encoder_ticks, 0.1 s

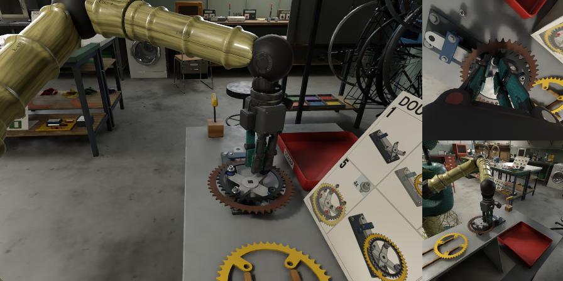R joints 116 -23 -80 113 68 -81 130, 579 -528 967, 0 0 -100, -60 -80 0, 17. Torso joints 506. Base. Camera 75 -714 1312, 74 47 -48, 53 -85 0
3363,1789,1143,3337,2822,1128,3529,17,506,0,0,2048

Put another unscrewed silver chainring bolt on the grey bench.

3387,1799,1167,3336,2806,1151,3350,8,505,0,0,2048
